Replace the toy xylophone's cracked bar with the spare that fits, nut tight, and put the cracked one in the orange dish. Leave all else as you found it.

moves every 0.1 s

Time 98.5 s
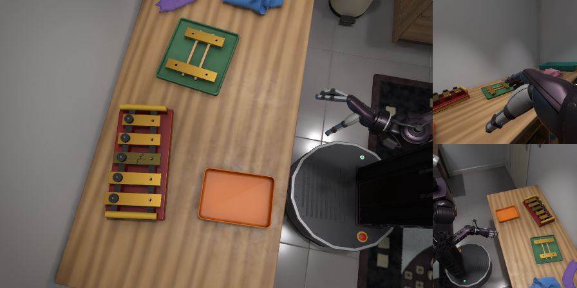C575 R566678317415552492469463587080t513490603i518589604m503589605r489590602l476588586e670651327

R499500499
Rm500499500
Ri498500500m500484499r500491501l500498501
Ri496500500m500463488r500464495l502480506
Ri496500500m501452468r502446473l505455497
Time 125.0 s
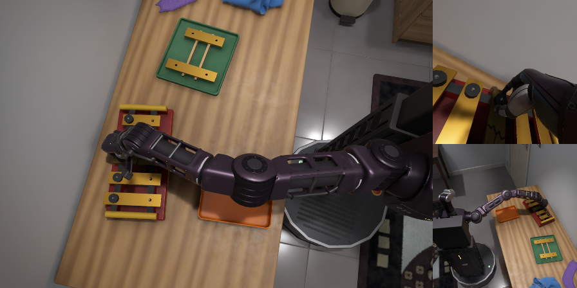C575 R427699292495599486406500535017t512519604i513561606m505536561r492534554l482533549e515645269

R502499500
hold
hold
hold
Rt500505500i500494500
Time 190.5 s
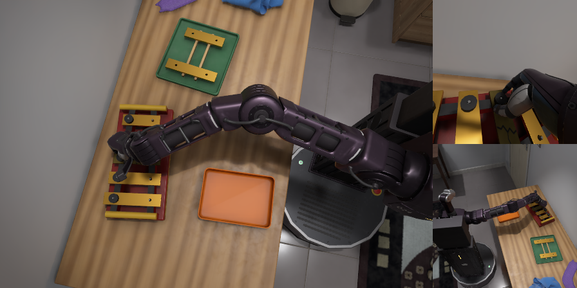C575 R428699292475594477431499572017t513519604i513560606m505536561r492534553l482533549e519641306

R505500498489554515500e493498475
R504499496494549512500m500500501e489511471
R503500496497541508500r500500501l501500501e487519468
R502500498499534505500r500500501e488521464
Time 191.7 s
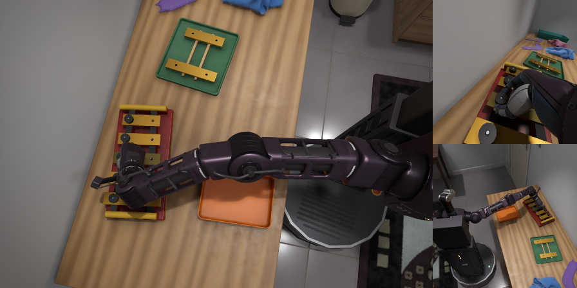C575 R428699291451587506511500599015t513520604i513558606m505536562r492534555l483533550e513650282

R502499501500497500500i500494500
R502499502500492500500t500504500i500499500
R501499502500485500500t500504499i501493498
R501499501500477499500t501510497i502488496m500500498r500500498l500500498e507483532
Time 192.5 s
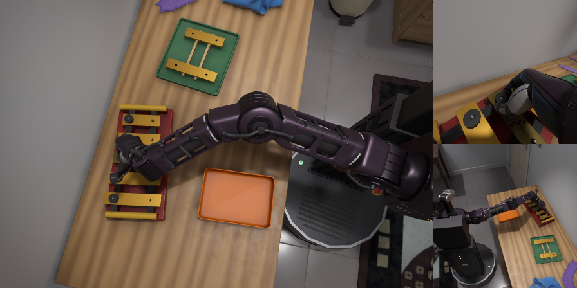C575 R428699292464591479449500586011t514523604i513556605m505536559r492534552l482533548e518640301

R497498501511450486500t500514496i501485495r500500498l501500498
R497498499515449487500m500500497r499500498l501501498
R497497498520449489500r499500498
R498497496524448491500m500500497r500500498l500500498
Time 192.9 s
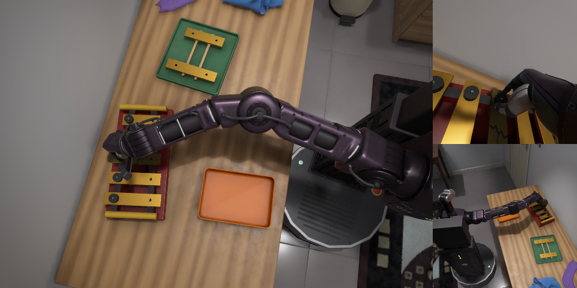C575 R428699291494599486406499534011t514522604i513555605m506537556r491534550l483534545e518645307

R500498495527447495500r500501498l500500498
R502498495528446499500
R503498495528445504500t500515496m500501499r500501498
R504498496525445509500
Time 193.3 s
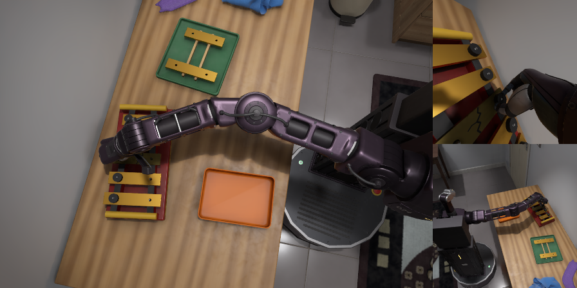C575 R427699291491598520408500462011t514522604i513555605m506537554r492535548l482534544e517651307

R506498498521445512500
R506499500516447513500
R506499501511449511500
R505499502506450509500
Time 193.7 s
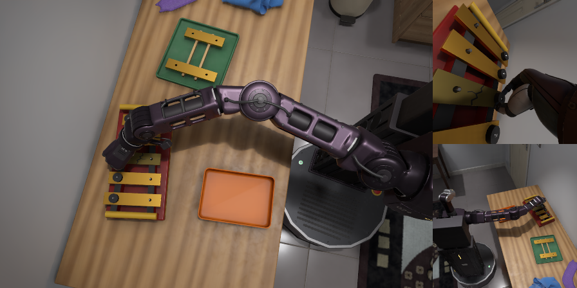C575 R428699291460589521455500411011t514523604i512555605m506537553r492535547l482534544e520652315

R504498501503463507500
R503498499501481504500
hold
R502498499t498514496m500500499r499501499l500501499
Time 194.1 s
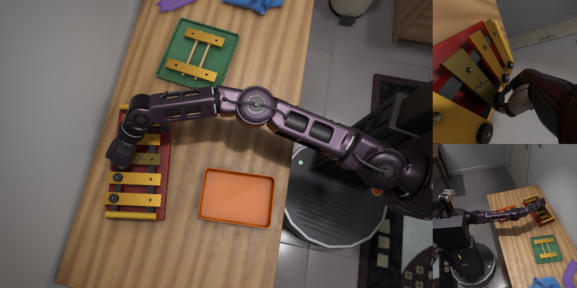C575 R428699291452587511478500402011t515523604i512555605m506537553r492535547l482534544e518657313

hold
hold
R502499499500504500500t498509498i502490498
R502499498500511499500t499502500i500498500
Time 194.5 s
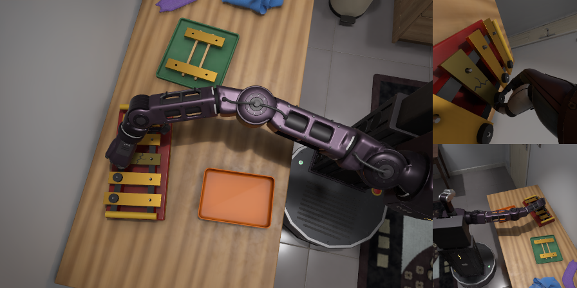C575 R428699291452587511476500403011t514523605i512555605m506537552r491536547l482535543e518657313

R501499498499525496500t500499500i500502500m500500501
R499499498496538493500t501497500i500503500
R498500498493546490500e498482489
R497500498488551489500
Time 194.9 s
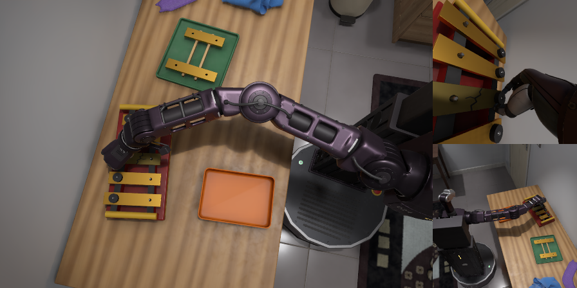C575 R428699291473593526430500428016t515520605i513559605m506537553r491536547l482535543e519651313

R497500499483552489500
R497499501479553490500t499499500m500499503r500500501l501498502
R499499504475553493500i500501500m500499506r501498505l500499504
R501500505473553497500t498499500m500499506r500499504
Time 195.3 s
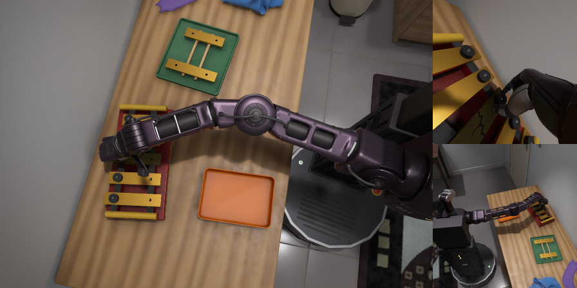C575 R427699291499600507400500492016t514519605i513559606m506536557r492535549l482533545e517651306

R502499504473552503500m500500505r500499506l500500505
R503499503475552507500t499500500m500500502e505479500
R505500502477551510500m500500502r500499504l501499503
R506500501481550512500m500500502r500500502l500500501
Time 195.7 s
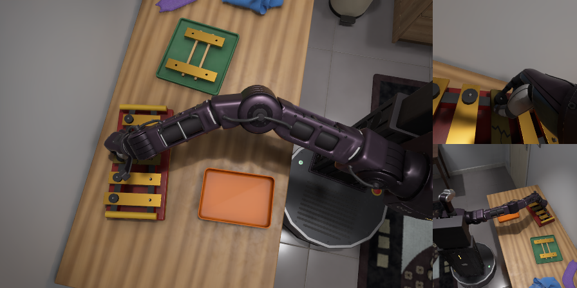C575 R428699292484596479418499557017t513519605i513560606m506536561r492534555l482533549e518643307

R506500500485552514500r500500501l500500501
R505500498489553514500
R504500497493550513500e489509471
R503500496496544509500e487517465
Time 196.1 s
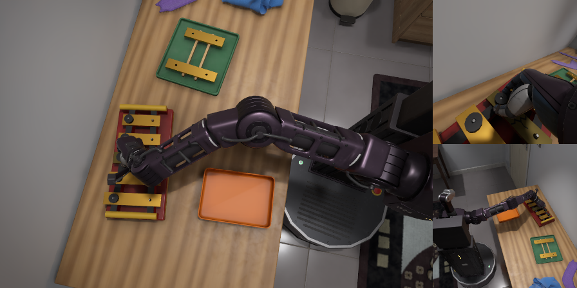C575 R428699292455588488473500596017t513519605i513560606m506536562r492534555l482533550e517640298

R502500497499536505500
R502500498500529502500
R503501498500521501500
R503501498500511501500
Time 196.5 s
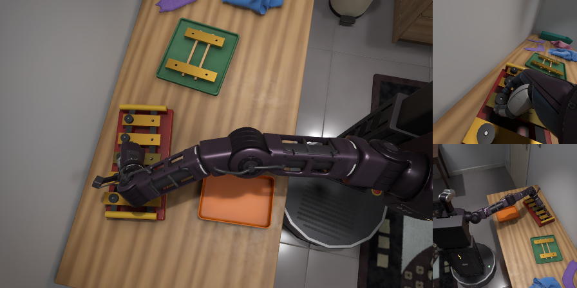C575 R428699291450587505510500600017t513519605i513560606m506536562r492534555l482533550e513648284

R502500499
hold
R502499500500500500500
hold
Rt500504500i500496500
R501499500500499500500t500506500i500494500
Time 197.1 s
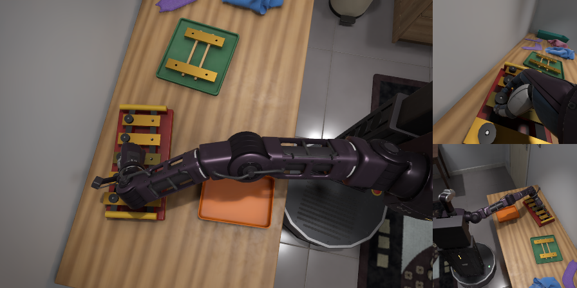C575 R429699291450587506511500599016t513519605i513559606m506536562r492534555l482533550e513649282

R501499500500497500500i500494500
R502498501500492500500t500501499i500498499
R502498502500485500500t500507498i501492498m500500499l501500499
R501498502500476498500t501512496i502487496m500500497r500500497l501500498e508484536
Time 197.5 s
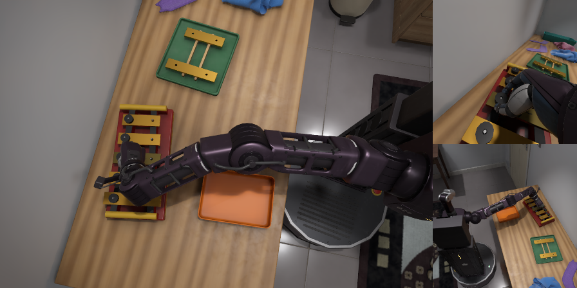C575 R428699291450587503504500600013t513521605i512557606m506536562r492534555l482533550e514646288

R500498502500468496500t501516495i502484495
R500498503501463495500m500500497l501500498e512483534
R499498502503458492500t501515496m500500497r500500498l500500498
R498498502507452488500r500500498
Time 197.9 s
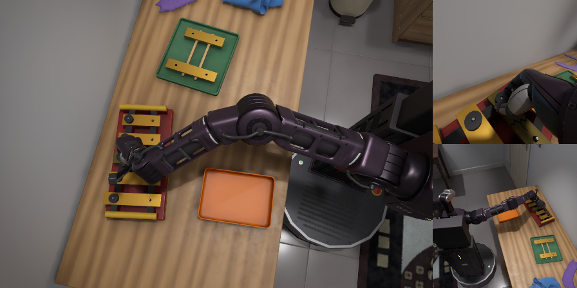C575 R428699292459589483461500592010t513523604i512556605m506536559r492534552l483533548e518640301

R497497501512450486500m500500497r500500498l500500498
R497497499516449487500r500500498
R498497497520449489500
R498497496524448491500m500500498r500500498l500501498
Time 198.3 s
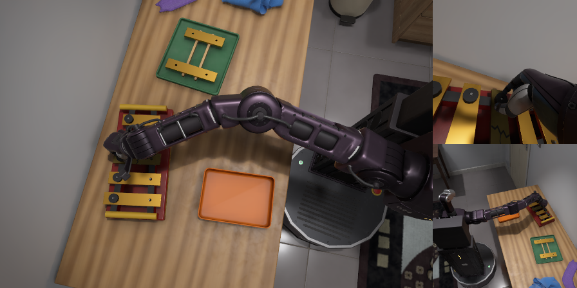C575 R428699291493598484408500540011t513522604i512555605m506536555r492534550l482533545e518646307

R500498495527447495500
R502499495528447500500
R504498495527445505500i502487496m500501499r500501499l500501499
R505498496525445509500
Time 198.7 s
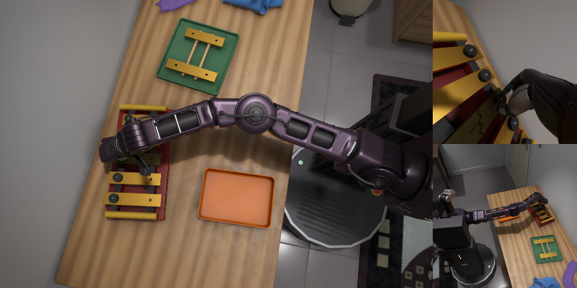C575 R427699291494598517405499469011t513522604i513555605m506537554r492534548l482534544e517651308

R506498498520446512500
R506499499515446513500
R505499501510449511500m500501499r500501499
R505499501506451509500
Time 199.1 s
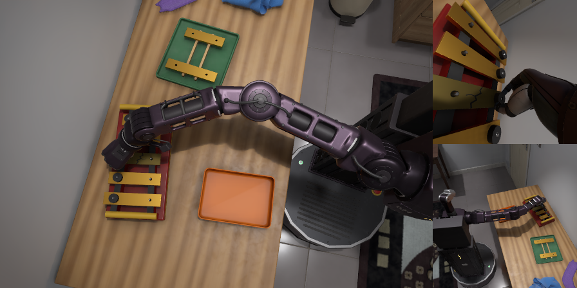C575 R428699291462590522449500414011t514523604i512555605m506537553r492535548l482535543e520653315

R504498500503465506500
R503498499501482504500
Rt498515496i503485496
hold
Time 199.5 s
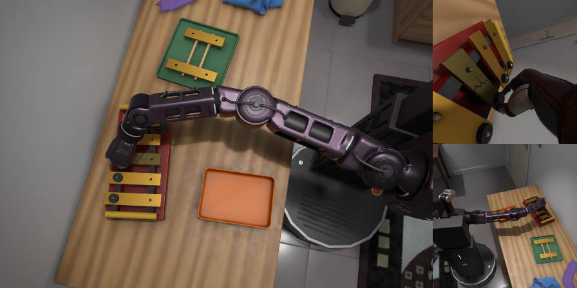C575 R428698291452587510479499402011t515523604i513555605m506538552r492536547l482535543e518658313

hold
R502499499500505499500t499509497i501491497
R501499499500512498500t501502499i499499499
R500501498499525496500t502499500i499502500
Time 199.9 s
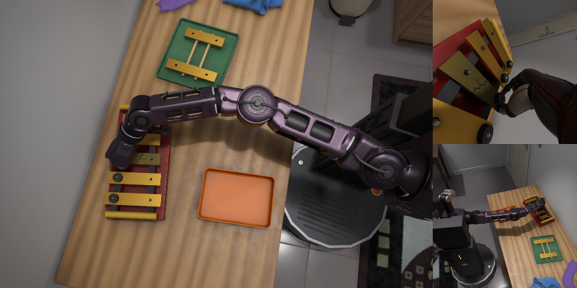C575 R428698291454588513472500404012t513522604i513556605m506538552r492536547l482535543e519657313

R499500498497538493500t502496500i500504500
R498499498493546491500i500503500e498482491
R497499498488550489500
R497500499483552489500t500499500m500499503r500500501l500500501
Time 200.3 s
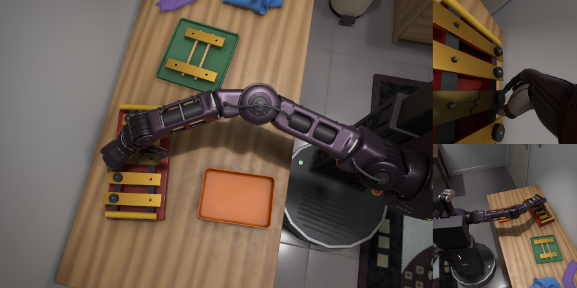C575 R428699291477594526424500435017t515519604i513559605m506538552r492536547l482535543e519650311

R497500501479554490500t499500500m500499505r500499503
R499499503475554493500t498500500r500497504l500498505e494502486
R501499505473553497500m499500505r500499505l500499503
R502498504473552503500m499500505
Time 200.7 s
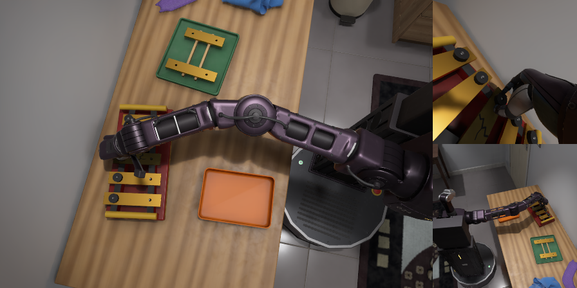C575 R427699291500600502400500501017t513518604i513560605m506537558r492533551l482533547e517650306

R503499503474552507500r500500502l501499502
R505500502477551510500r500500502
R506501502481550513500m500500501l501499502
R506500500486553514500m500500501r500500502
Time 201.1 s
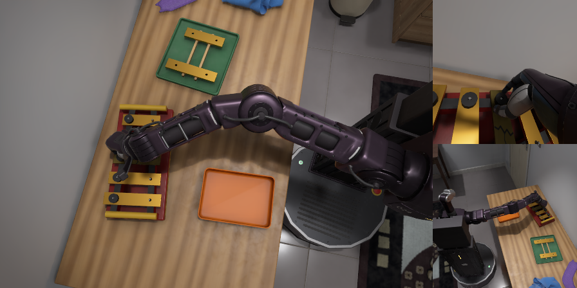C575 R428699292480595477424500565017t513518604i513560605m505537561r492534554l482532549e519642307

R505500498489554514500l500500501e493498475
R504500496493549512500e488509470
R503500496497542509500e487517467
R502500498499534505500e488520465
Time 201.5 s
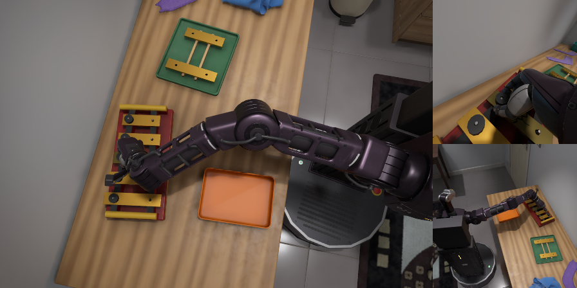C575 R428699291453588490480500598017t513518604i513560605m505537562r492534555l482532550e516643296

R502501499500528503500
R503501498500522501500
R503500497500513500500
hold
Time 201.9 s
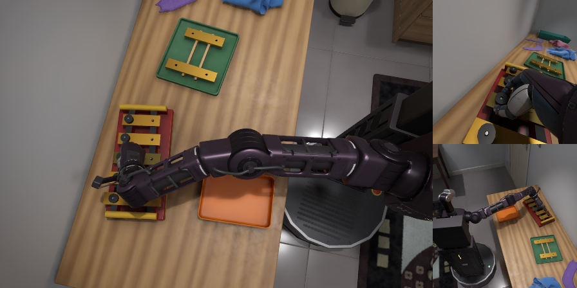C575 R428699291451587506511500599017t513518604i513560605m505537562r492534555l482532550e513650283

hold
hold
hold
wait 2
R502499501
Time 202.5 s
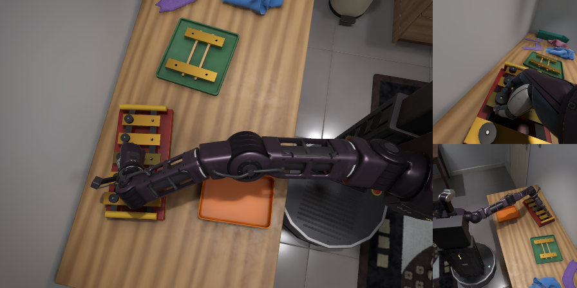C575 R428699291451587506511500599017t513518604i513560605m505537562r492534555l482532550e513650282

hold
hold
hold
R502499500500499500500t500505500i500495500
R502499501500497500500
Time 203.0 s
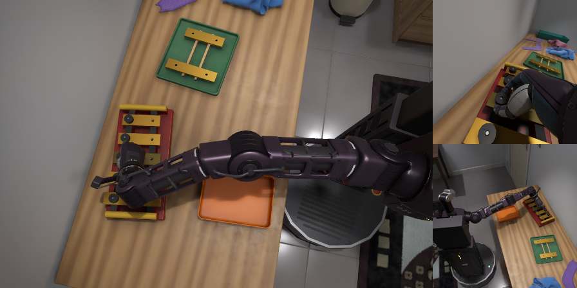C575 R428699291451587505511500599016t513519604i513559605m505537562r492534555l482532550e513650283

R501499502500491500500i500495500
R501498502500484500500t500499500e505487527
R501498502500476499500t500505499i500494499e508483534
R501499502500470497500t501512497i501489497m500500498r500500498l500501498
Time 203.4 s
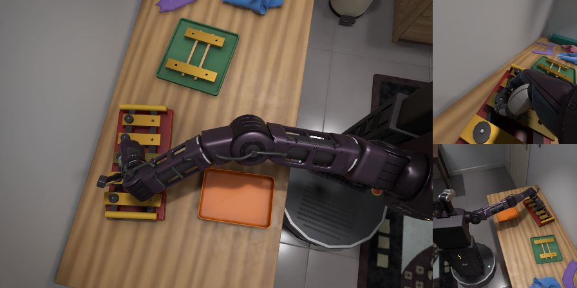C575 R428699292451587496491500600013t512520605i513556606m505537562r492534555l482532550e515645292

R500500502501465495500t502517495i502486495m500500497l501500498
R499499502504458491500r500500497e511489528
R498498502507452488500t501516496i502485495m500500497l501500498
R497497501512450486500r500500498
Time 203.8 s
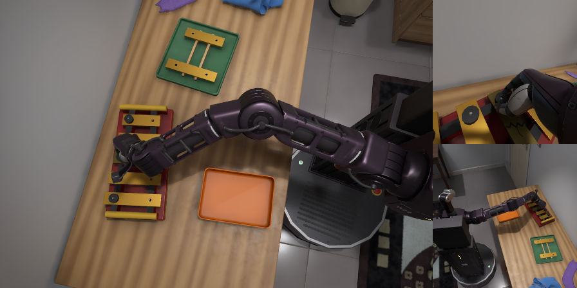C575 R428699292470593477440500580011t513523604i512555605m505537559r492534553l483533547e518640304

R497497500516449487500t501515496m500500497r500500498l500500498
R497498498521448488500
R498498496524447491500m500500498r500500498l500500498
R500499496528446495500m500500498r500500498
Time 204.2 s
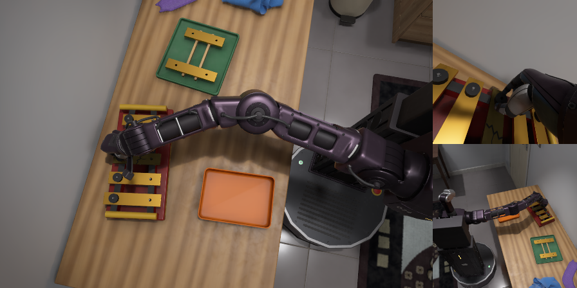C575 R427699291498600491403500522011t513522604i513554605m505537556r492533551l483533545e517649307

R502499495529446500500
R503499496527446506500m500500498r499501498l500501499
R505499497524445509500
R506499498519446512500
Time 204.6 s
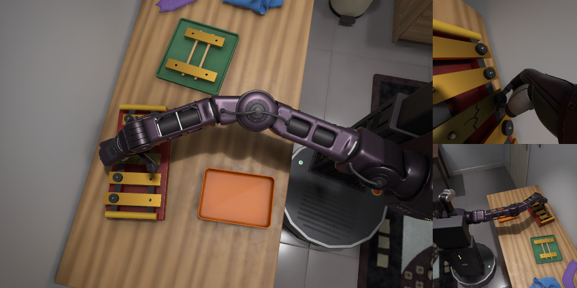C575 R428698291486596523413499450011t514522604i513554605m505537554r492534548l482534544e518650309

R506500500515447512500
R505500503510449511500
R504500503506452509500t499516495m500501499r500501499l500501499
R503499501502466506500
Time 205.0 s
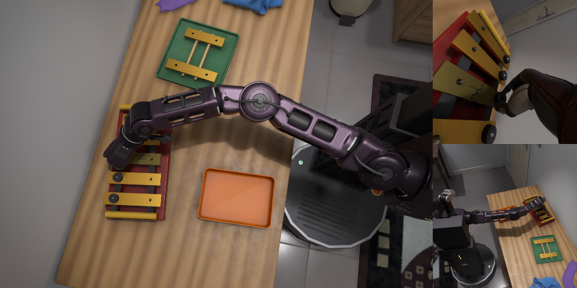C575 R428698291459589520458500409010t514523604i512555605m505537553r491534548l482534544e519655314

hold
R501500500500496501500
hold
R501500500
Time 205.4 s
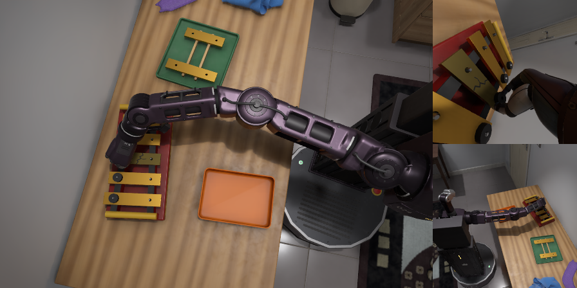C575 R428698291451587510479499402011t514523604i512555605m505538553r491535547l482535543e518658312

hold
R502498500
R502493500
R502488499t498515496i503484495r500501499
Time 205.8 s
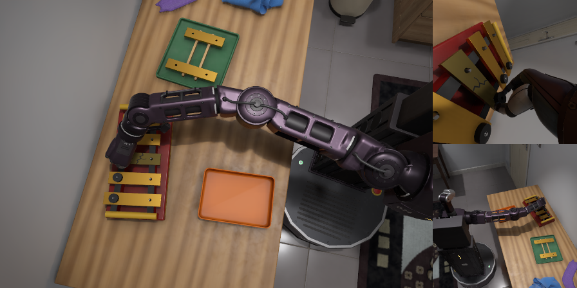C575 R428698291451587510479499402011t514523604i512555605m505538553r491535547l482535543e518657312

R503484498
R508483491500500498500
R519483479500499497500
R529485467500498496500
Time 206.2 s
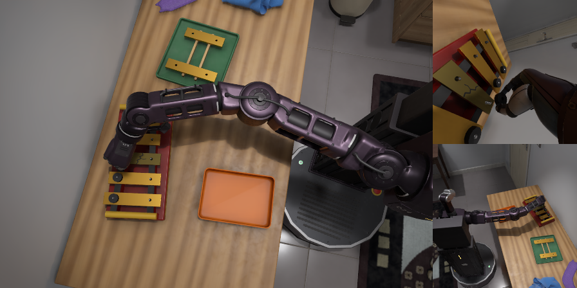C575 R431691287453588510479500402011t510523604i514555605m505538553r492536547l482535543e520654315

R536490461499498496500t503516495i501485495e514477519
R539495457499498495500
R540498455499498495500
R540499454499498495500
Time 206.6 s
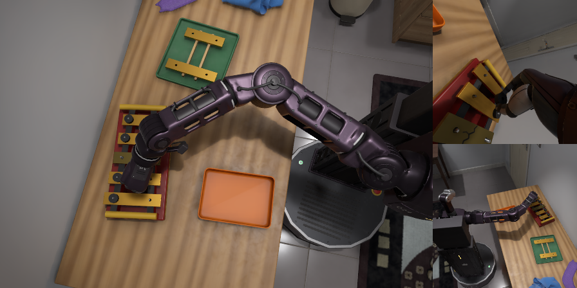C575 R446688272458590509482501402011t511523604i513555605m505538552r492536547l482535543e525645321

R539500455499498496500t503515496
R539501455499498496500
R539501455499498496500
R539504456498497495500e498489490
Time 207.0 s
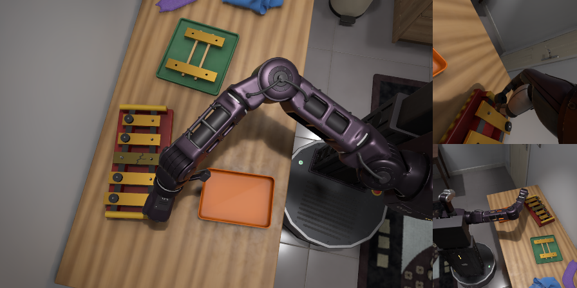C575 R461689254462592507484501401011t512522604i513555605m505538552r492536547l482535543e526639320

R537512457498497495500e495493487
R533523462499497495500
R527536469499497495500
R518543479499498495500
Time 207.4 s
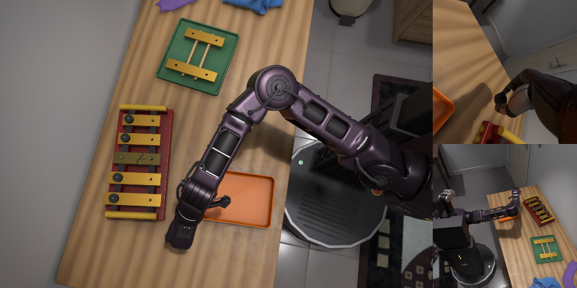C575 R474697240468595505488501401011t512522604i513555605m505538552r492536547l482535543e524638315

R510545488499498496500
R505540495499499497500
R502531499
R501520500
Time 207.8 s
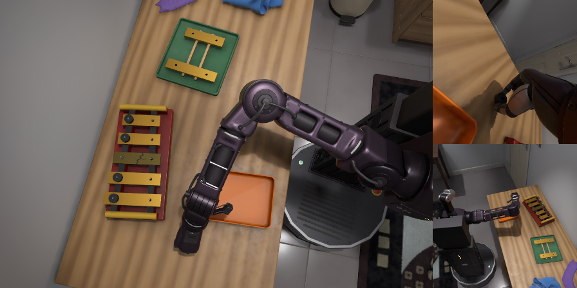C575 R477712237472596503489500401011t512522604i513555605m505538552r492536547l482535543e520645312

hold
R501502499
hold
hold
hold
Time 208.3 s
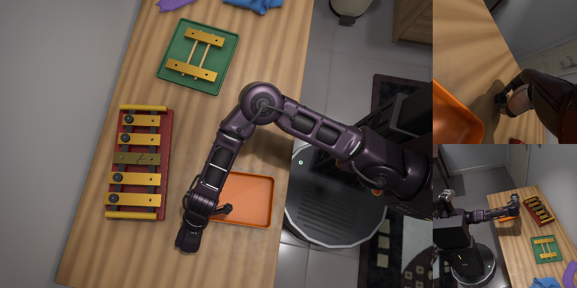C575 R477715237472596503489500401011t512522604i513555605m505538552r492536547l482535543e520646311

Rt503516496
hold
R500499499
hold
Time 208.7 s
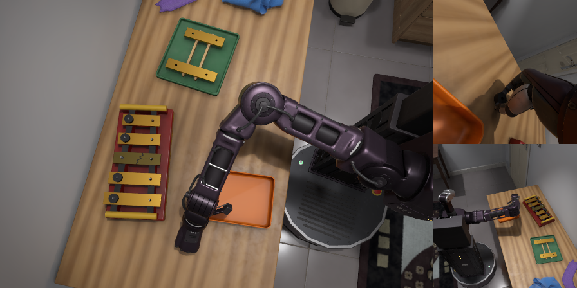C575 R477715236472596503489500401011t513522605i513555605m505538552r492536547l482535543e520646311

hold
R501500500
hold
R501501500
R501502499t500516495i502486496
R501504499
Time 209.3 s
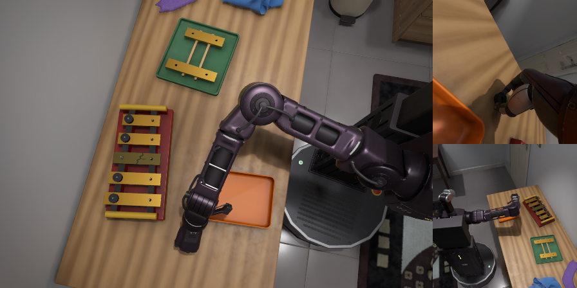C575 R476716236472596503489500401011t513523605i512555605m505538552r492536547l482535543e520646311

R501505499
R501505500
hold
hold
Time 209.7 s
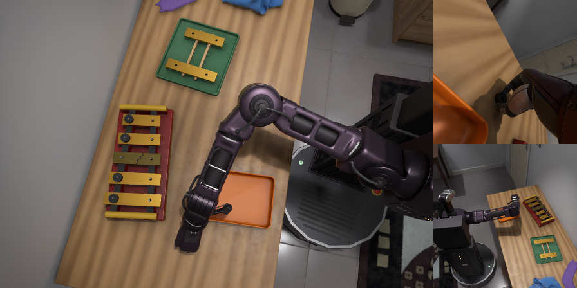C575 R476717237472596503489500401011t512523604i512556606m505538552r492536547l482535543e519647311

hold
hold
R501500499500500499500t501512497i502487497
R501500499500500498500t501505499i501495499
R501500499500500497500t500499500i500501500
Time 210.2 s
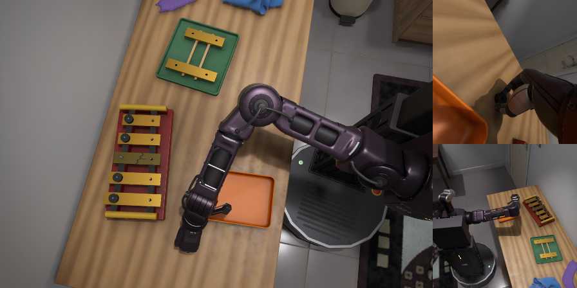C575 R476717237474597503489500401012t512522604i512556606m505538552r492536547l482535543e519647311

R501499499500500497500t500497500i500503500
R500491499t500495500i500505500
R500481500t500487500i500514500m500500502r500500501l500498502
R500468501500499503500t500489500i500511500m500500505r500498505l500498505
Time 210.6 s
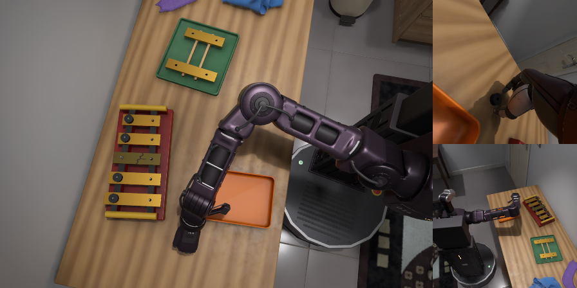C575 R476713237476597503489500401025t512514605i512565606m505538553r492536547l482534544e520647311

R500460503500499506500t500493500r500499504l500499503
R495453510501499509500i500501500m500500505r500499506l500500502
R490453519501498510500m500500504l501500501
R482459529501498511500m500499504r500499504
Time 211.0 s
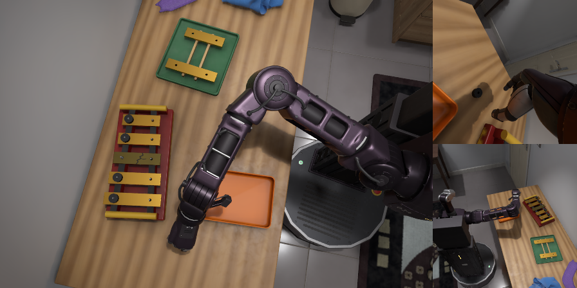C575 R473695242464593503492500400031t512510605i512569606m505538560r492534554l482533547e524639316

R476470538501498511500m500499503r500500502l500500501
R472484544501498511500m500499502l500500501
R470493547501499510500l500500501
R469498548501499509500l500500501
